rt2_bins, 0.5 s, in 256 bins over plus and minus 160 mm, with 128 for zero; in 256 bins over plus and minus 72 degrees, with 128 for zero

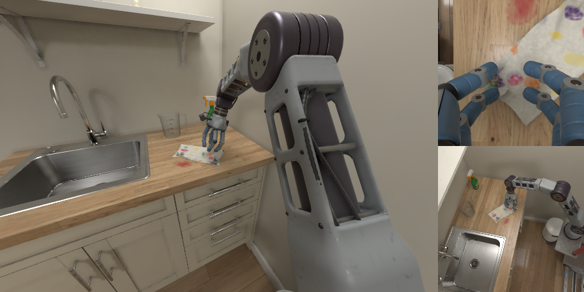R 914 60 979, -10 33 -94, 96 26 -1, 30, tips 18 -23 147, 18 23 147, -18 23 146, -18 -23 146. Base. Head -14 28. Camera 332 168 1294, 86 -22 -47, -25 -97 0

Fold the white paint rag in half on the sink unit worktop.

0 112 122 105 128 128 132 166 128 122 128 128 134 128 128 133 128 128 123 128 128 128 128 128 128
